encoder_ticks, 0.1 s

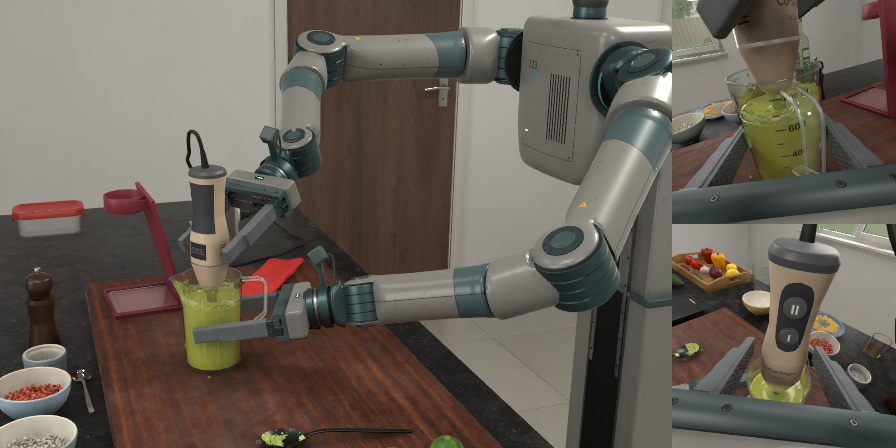R joints 92 8 -113 82 -162 33 -87, 822 157 238, 73 53 -42, 59 -81 0, 82. L joints 55 38 -84 87 143 29 107, 824 152 109, 91 -38 -18, -39 -92 0, 93. Torso joints 865. Camera 1060 1477 682, -31 -91 -29, -95 32 1
3097,2139,763,2976,204,2425,1053,82,2677,2485,1090,3041,3671,2375,3266,93,865

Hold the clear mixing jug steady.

3108,2164,767,3031,200,2452,1057,82,2676,2485,1091,3042,3671,2375,3267,84,865
